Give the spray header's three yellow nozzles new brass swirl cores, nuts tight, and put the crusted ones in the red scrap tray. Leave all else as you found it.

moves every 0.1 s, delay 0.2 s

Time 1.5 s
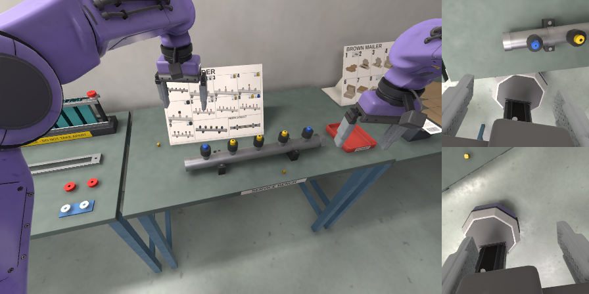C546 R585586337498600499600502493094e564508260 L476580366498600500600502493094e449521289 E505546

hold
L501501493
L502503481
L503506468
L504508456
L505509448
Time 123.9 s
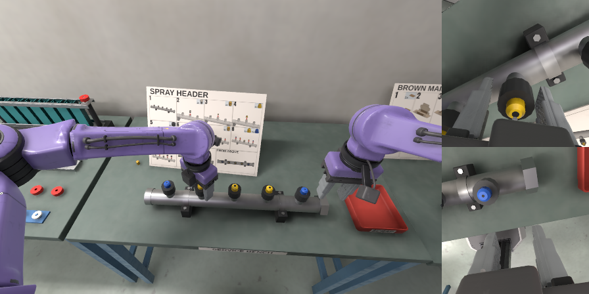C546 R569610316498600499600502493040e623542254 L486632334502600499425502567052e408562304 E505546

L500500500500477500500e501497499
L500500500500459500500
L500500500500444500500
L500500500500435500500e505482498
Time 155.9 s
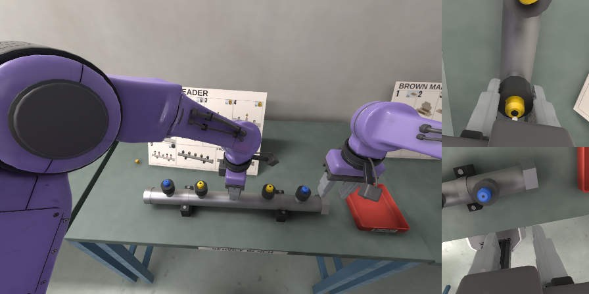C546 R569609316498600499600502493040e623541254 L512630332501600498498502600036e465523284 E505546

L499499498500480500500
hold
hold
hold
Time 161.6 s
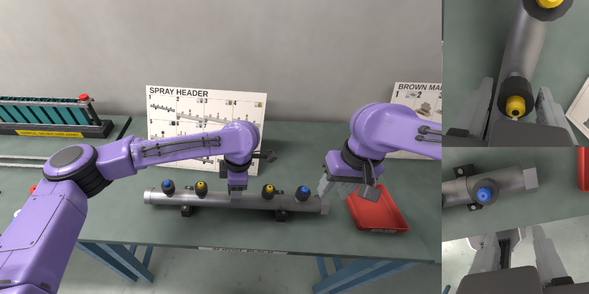C546 R569609316498600499600502493040e623542254 L512631332500600497500503600052e429581312 E505546

L500500500500500500460
L500500500500500500460
L500500500500500500460
L500500499500500500490
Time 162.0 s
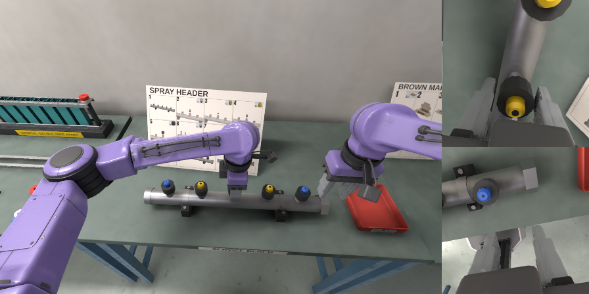C546 R569609316498600499600502493040e623542254 L512631332500600498500502600037e429581312 E505546

L500500499500500500490
L500500499500500500490
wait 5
L500500499500491500500
L500500499500480500500e498497500
L500499499500465500500
L500499499500453500500
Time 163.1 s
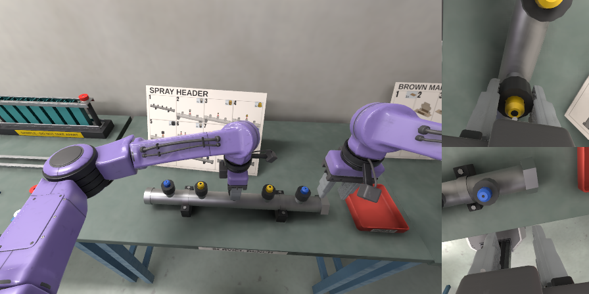C546 R569609316498600499600502493040e623542254 L512630332500600498490502599037e429580312 E505546

L500499499500445500500e499483501
L500499499500440500500
L500499499500439500500e500483500
L500500499500438500500
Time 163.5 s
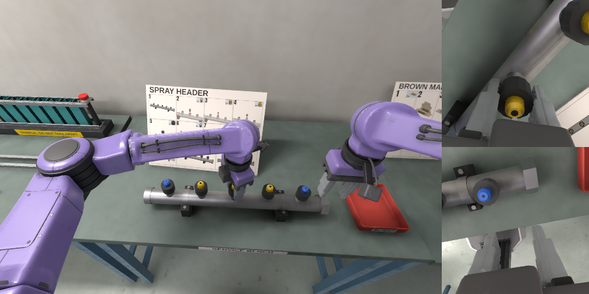C546 R569608316498600499600502493040e623541254 L512630333502600498438502578037e429575312 E505546

L500500499500439500500
L500500499500439500500e501480499
L500499499500439500500
L500499499500438500500e502481498
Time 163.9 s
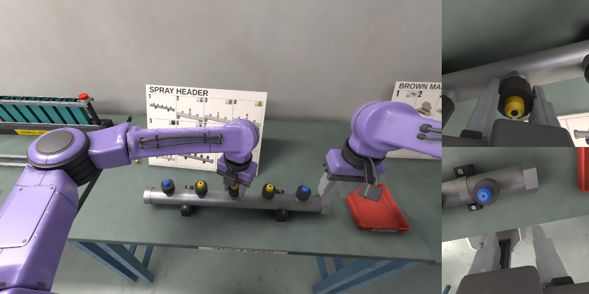C546 R569609316498600499600502493040e623541254 L511630333502600499405502532037e429569312 E505546

L500500499500438500500
L500500499500438500500e504481497
L500500498500439500500
L500500498500439500500e505480497
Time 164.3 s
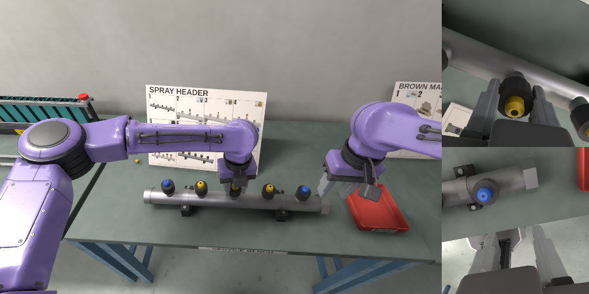C546 R569609316498600499600502493040e623541254 L510630333502600501406502467037e430562311 E505546

L500500498500439500500
L500500499500439500500e507479496
L500500499500439500500
L500500499500439500500e508480494
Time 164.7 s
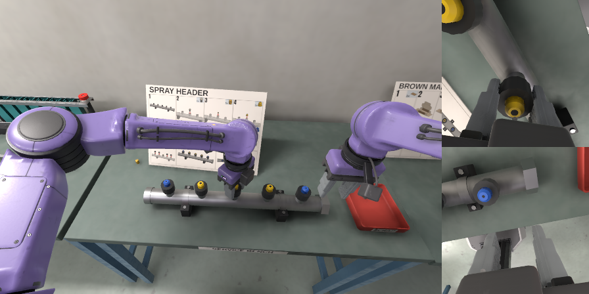C546 R569609316498600499600502493040e623542254 L509630332501600502452502412037e432556310 E505546

L500499498500439500500
L500499498500439500500e509479493
L500499498500439500500
L500499499500439500500e511479492
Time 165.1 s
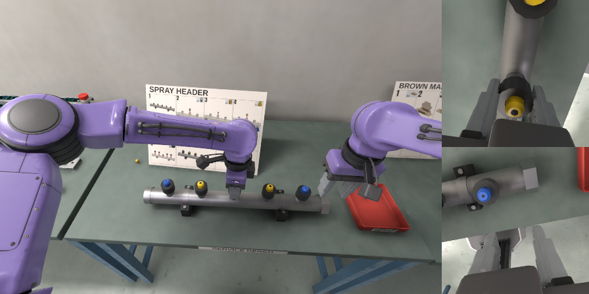C546 R569608316498600499600502493040e623541254 L509629331500600502507502400037e434549308 E505546

L500500499500439500500
L500500499500438500500
L500500499500438500500e514478490
L500500499500439500500
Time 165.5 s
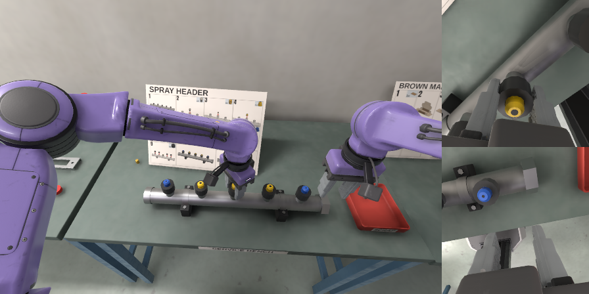C546 R569608316498600499600502493040e623541254 L509629330498600502566502425037e438542305 E505546

L500499499500439500500
L500499499500439500500e517480487
L500500499500439500500
L500500499500439500500
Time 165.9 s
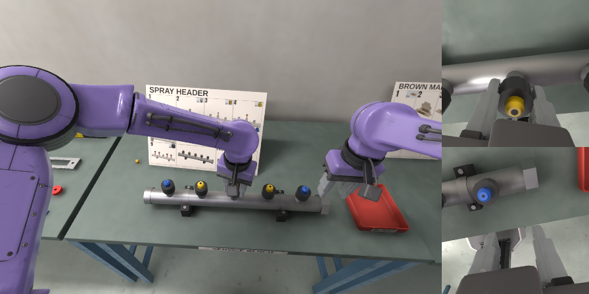C546 R569609316498600499600502493040e623542254 L510630330498600500599502489037e443536302 E505546

L500500499500439500500e520482485
L500500499500439500500
L500500499500439500500
L500500499500439500500e522486483
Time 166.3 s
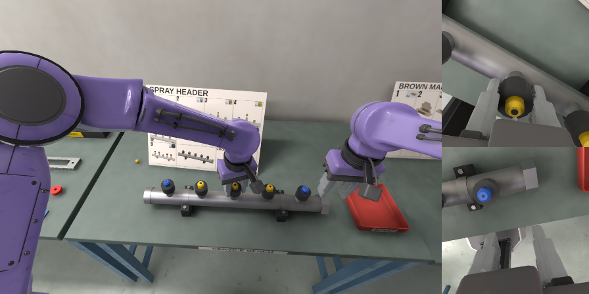C546 R569609316498600499600502493040e623542254 L511630330498600499590502544037e449530297 E505546

L500500499500439500500
L500500499500439500500
L500500499500439500500e523489482
L500500499500440500500
